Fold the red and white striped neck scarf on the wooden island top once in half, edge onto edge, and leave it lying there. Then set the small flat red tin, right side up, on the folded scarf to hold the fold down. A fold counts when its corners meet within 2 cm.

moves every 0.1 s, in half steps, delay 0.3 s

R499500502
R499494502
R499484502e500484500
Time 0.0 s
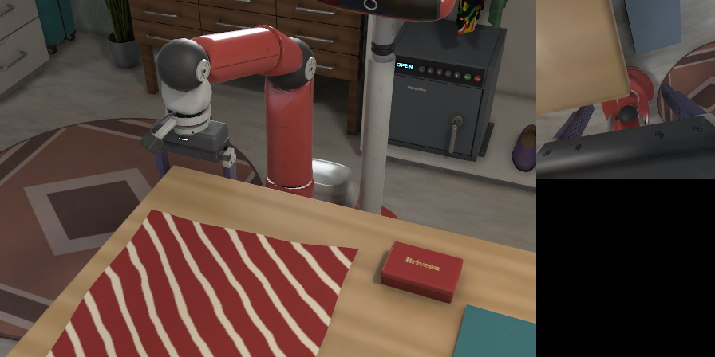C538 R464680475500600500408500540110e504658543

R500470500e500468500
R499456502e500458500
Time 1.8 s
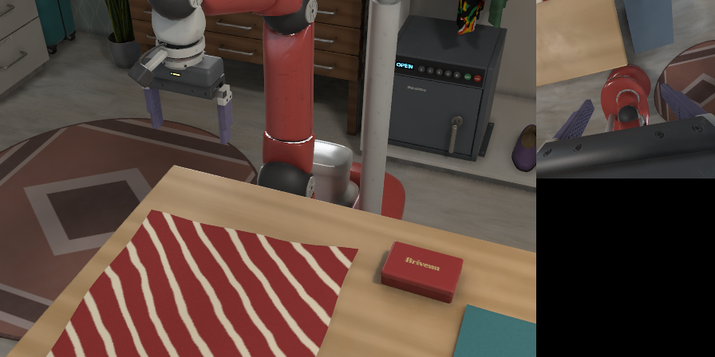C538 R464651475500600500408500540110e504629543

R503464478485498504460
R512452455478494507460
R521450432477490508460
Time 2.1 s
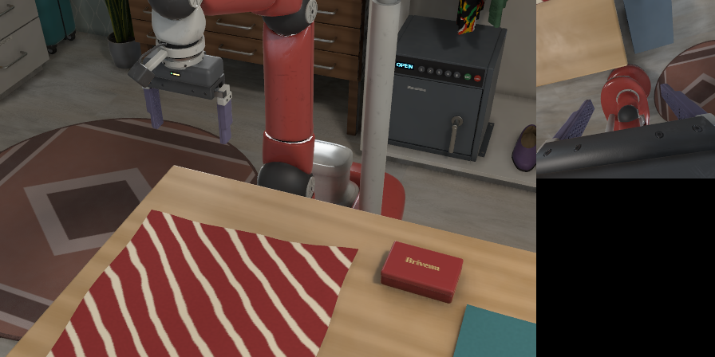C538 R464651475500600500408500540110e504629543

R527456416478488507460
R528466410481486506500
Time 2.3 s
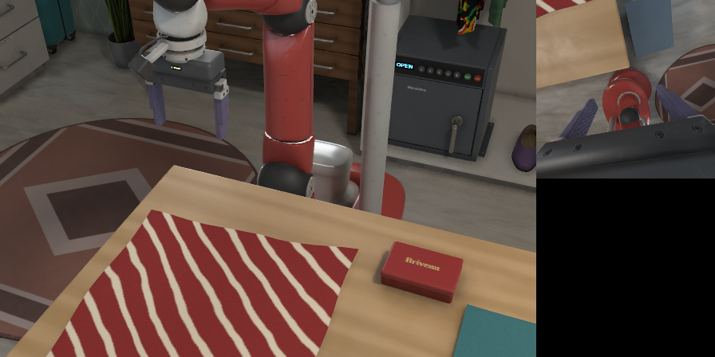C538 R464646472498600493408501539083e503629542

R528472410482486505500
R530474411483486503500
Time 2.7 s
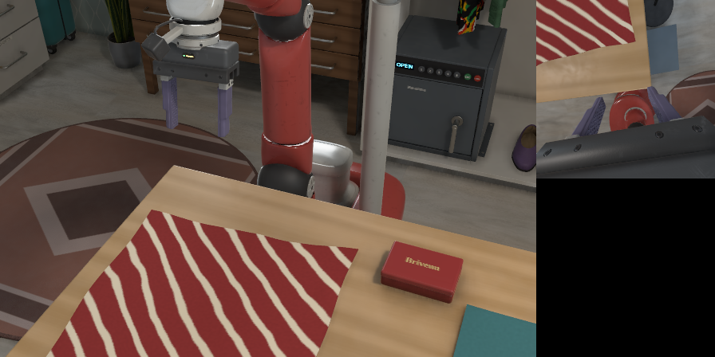C538 R470638454494597478404500530060e501629532

R520480443488492504500
R514486459492494501500
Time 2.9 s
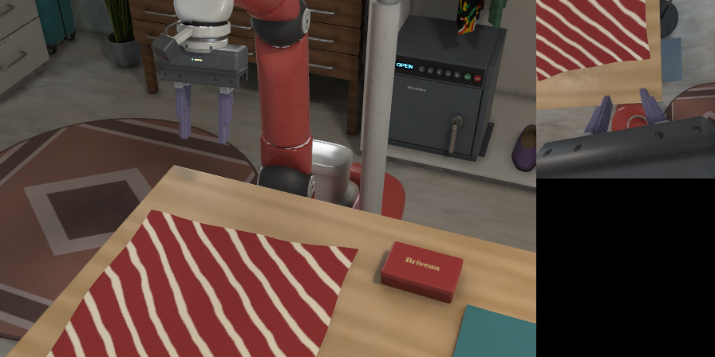C538 R474635444494596472403501525036e499629526

R507492480494496501500
R501496496
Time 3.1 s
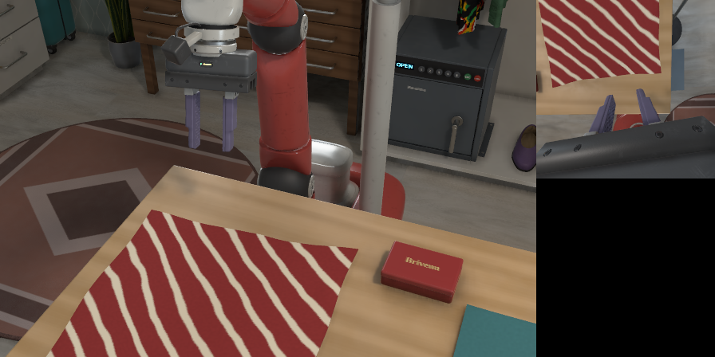C538 R476633436493594468402500521036e498630522

hold
hold
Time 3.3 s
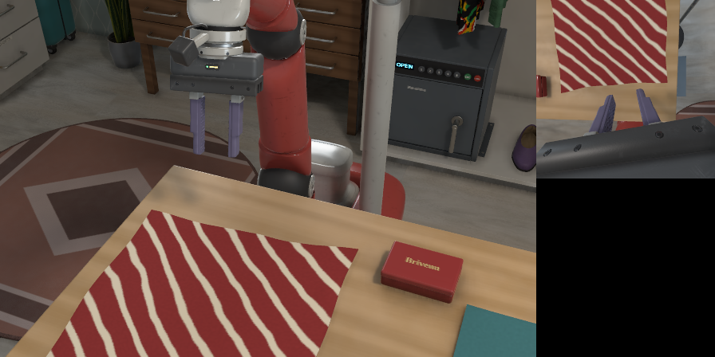C538 R478632432493594465402500519036e498630520

hold
hold
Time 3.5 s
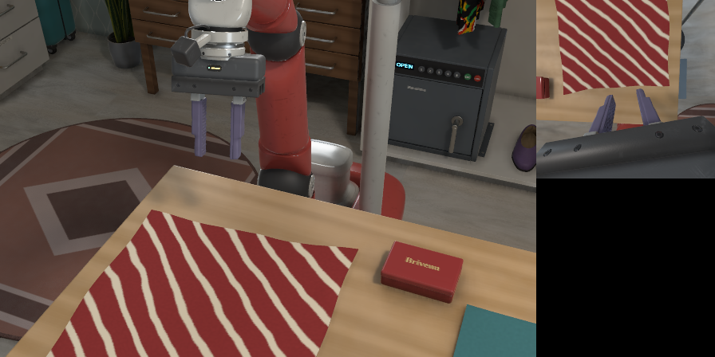C538 R478631432493593465402500518036e498630520

R498498503
hold
R498498503
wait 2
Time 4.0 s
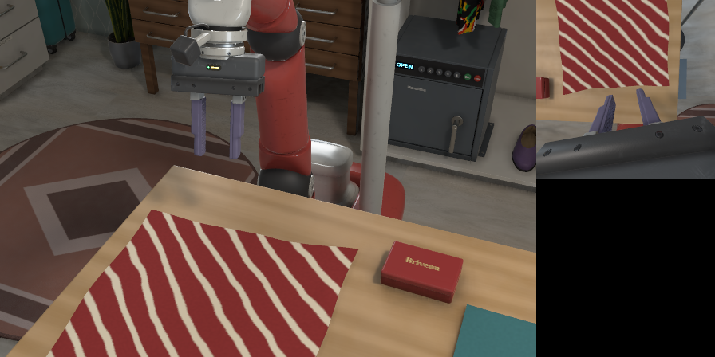C538 R478631432493593465402500519036e498630520

R489504505501508498500
R479510505501518498500
R469518503504526498500
R463524504504532498500
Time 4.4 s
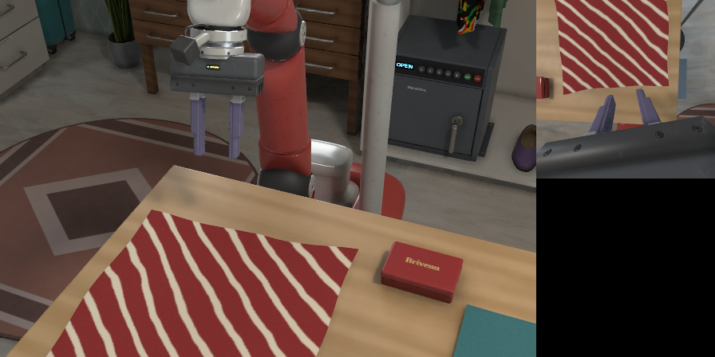C538 R477632432493593465402500521036e498630520

R460528501504536498500
R461526504504536498500
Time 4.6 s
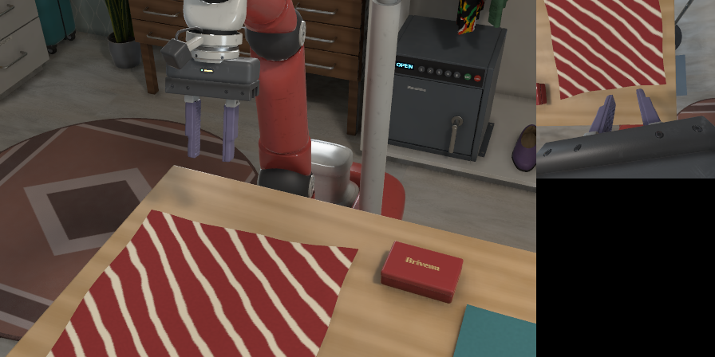C538 R474634433490594467405501530036e498630520

R461526504505536496500
R462526505505536496500
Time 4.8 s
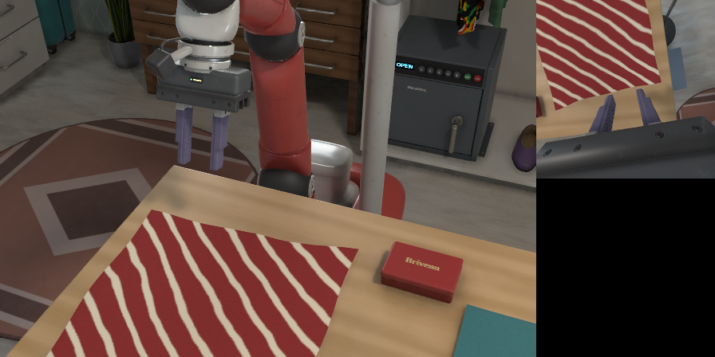C538 R470637433487594470409501542036e497630520

R465528505504536498500
R465532505504534498500
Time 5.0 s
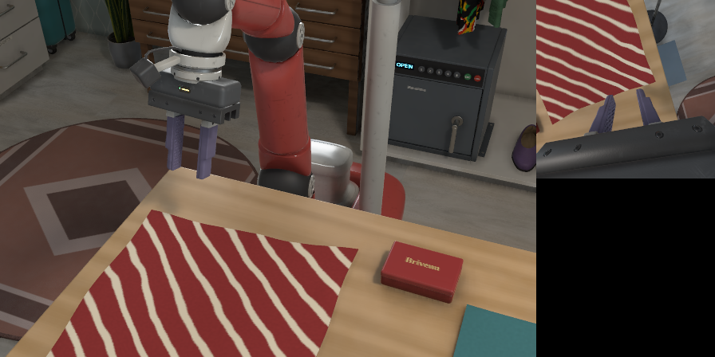C538 R465640433484595474416501554036e497630519

R466534503503534495500
R469536503503536495500
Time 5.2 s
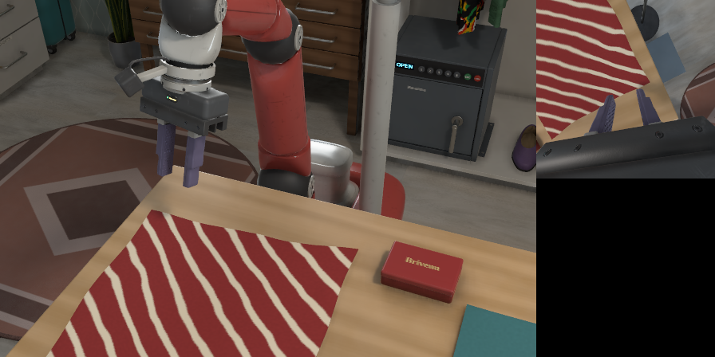C538 R462643433482596478424501565036e496630518

R475538504505532496500
R482536505505528496500
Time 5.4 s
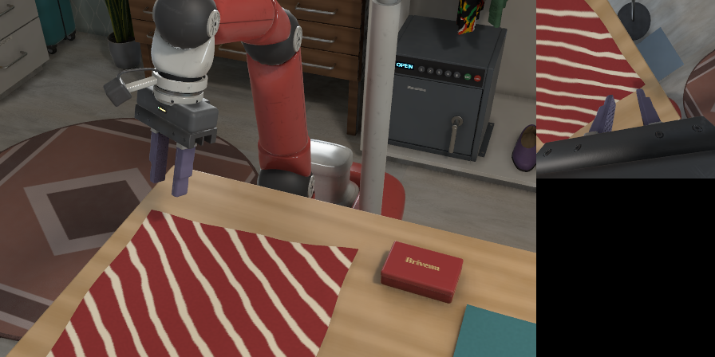C538 R458647433481596481433501574036e496631517

R488534504503522495500
R493528503503516495500
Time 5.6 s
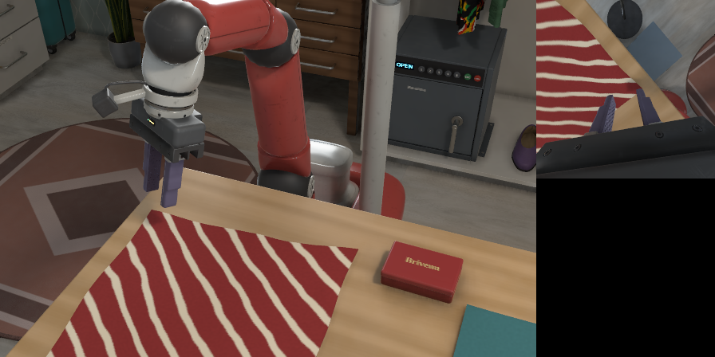C538 R455651433480597486443501582036e495631516

R498516503502510497500
hold
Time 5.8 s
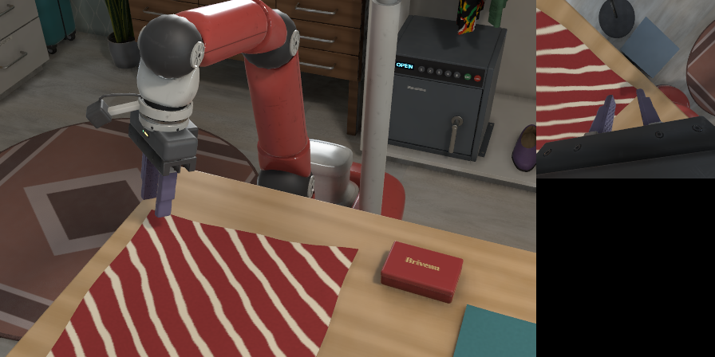C538 R454655433481598489450500587036e495631515

hold
R499498502
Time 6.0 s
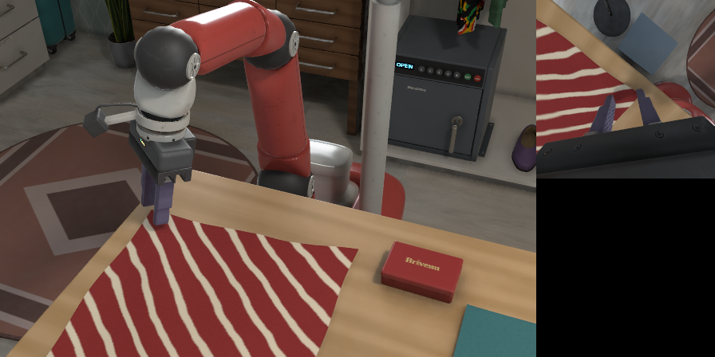C538 R454657433482598491454500589036e494631515

hold
R499502502
R499502502
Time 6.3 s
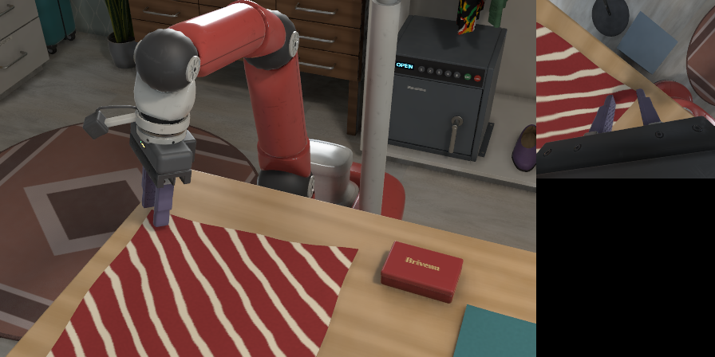C538 R454657433482598491454500589036e495631515

R499502502
hold
R499502502
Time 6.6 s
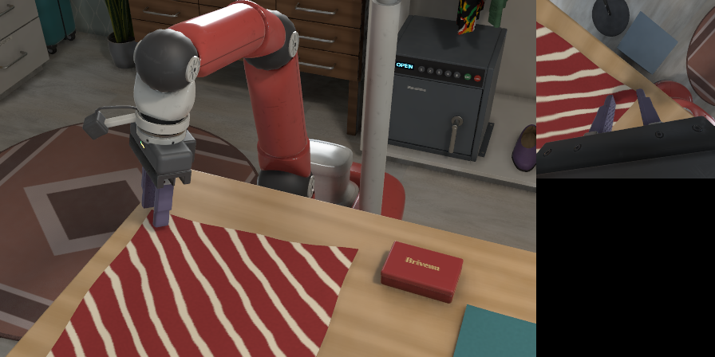C538 R454658433482598491454500589036e495631515

R498502503
R498504503
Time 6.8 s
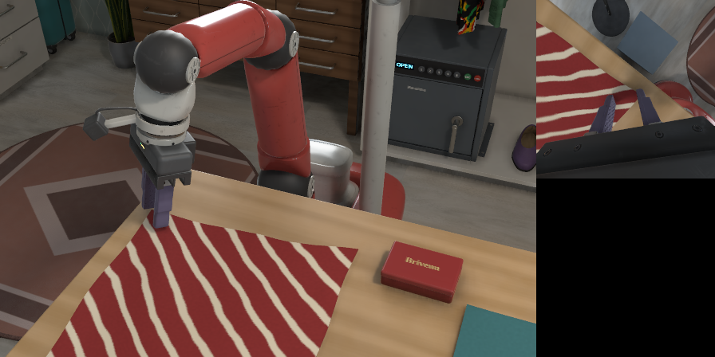C538 R454658433482598491454500589036e495631515

hold
R499500502
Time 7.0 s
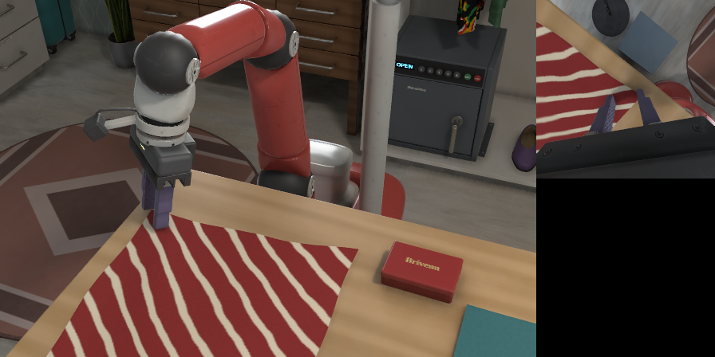C538 R454658433482598491454500589036e495631515

R499500502
hold
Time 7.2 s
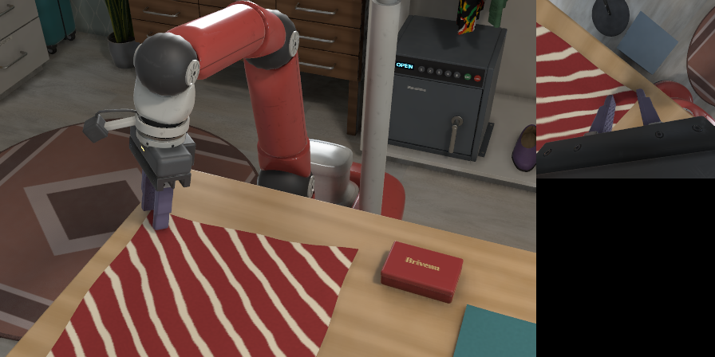C538 R453659433482598491454500589036e495631515

hold
hold
R499500502
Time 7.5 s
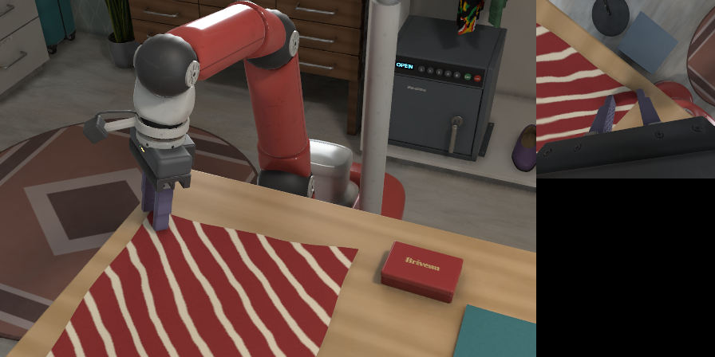C538 R453659433482598491454500589036e495631515

R499502502
R499502502
R499504502
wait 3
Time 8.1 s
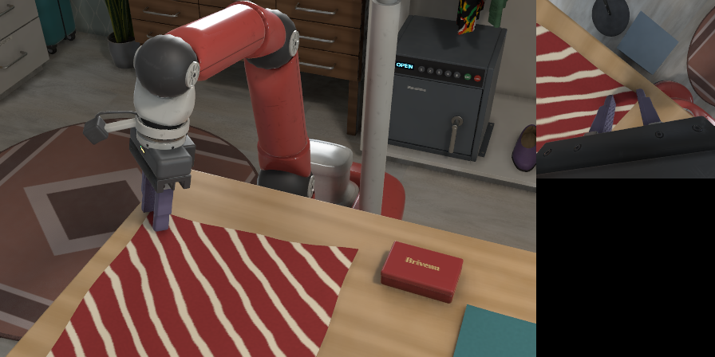C538 R453659433482598491454500589036e495631515

R501504496500500500490
R504504491500500500490
R505504489500500500490
R505504489498500499490
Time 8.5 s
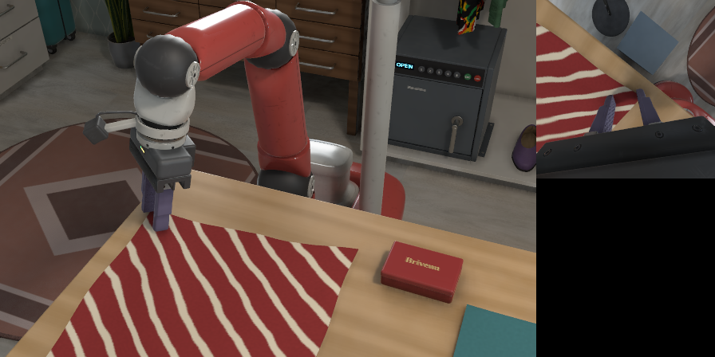C538 R454659433482598491454500589032e495631515

R503504492498498499490
R501498496499496502492
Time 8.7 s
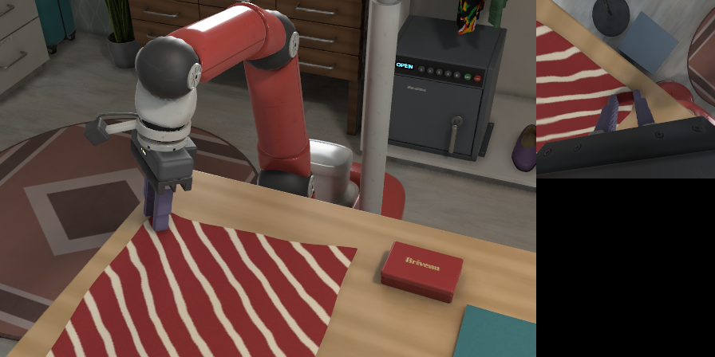C538 R454659432482598491454500589022e494631514

R505476482495478507494
R510450461492456511500
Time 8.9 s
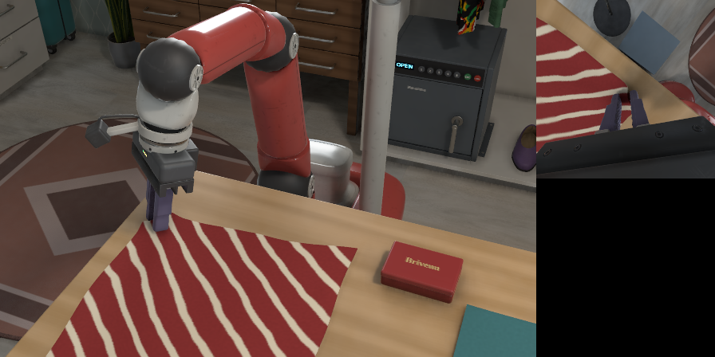C538 R455659431482598490454501589012e494631513

R512438433488446514495
R517444409486444512500
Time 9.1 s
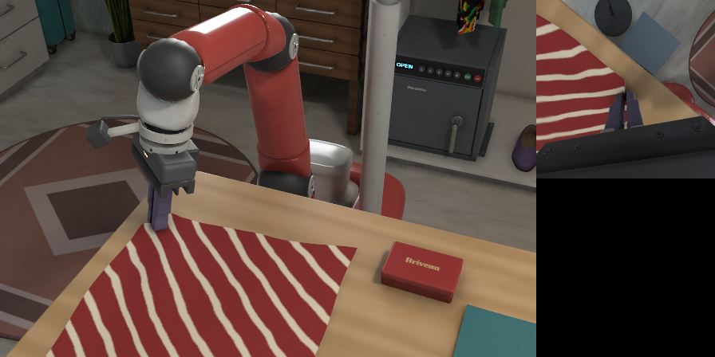C538 R455658429481597488448500585003e494632512

R543466400486444512500
R577484407486446510500
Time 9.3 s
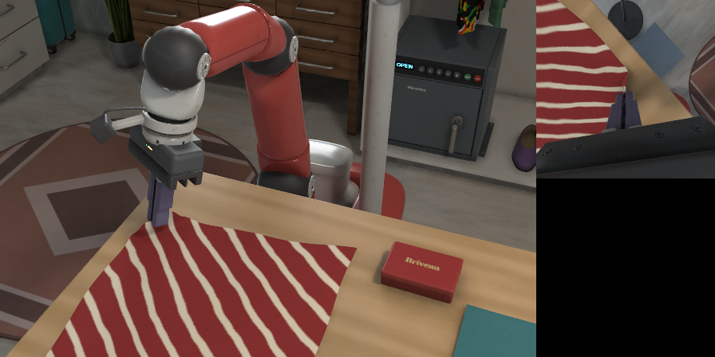C538 R457651422479596480432501573002e493633508

R610486433488448506500
R632482461491450503500
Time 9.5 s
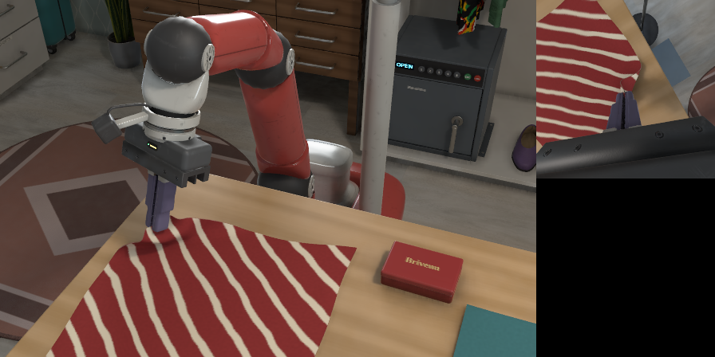C538 R460647411480594471418500558002e492635501

R645478484495456507500
R648478498500460510500
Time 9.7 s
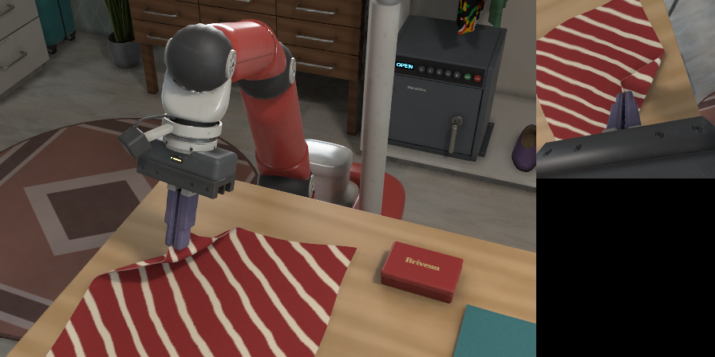C538 R472646403484592464409500541002e494636498

R639492517505464513500
R621510536508468513500
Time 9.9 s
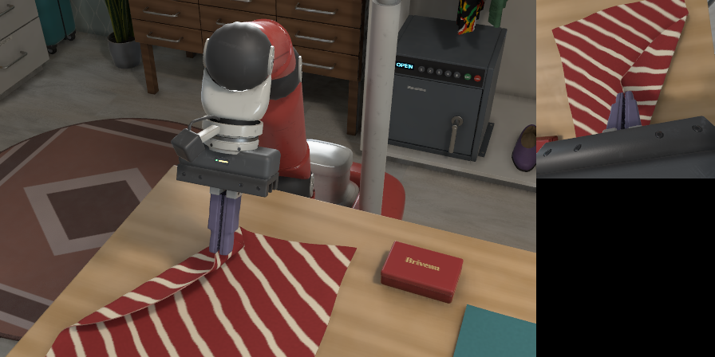C538 R487644401488591460403498525002e498636499

R576532548510470514500
R532548549512470514500
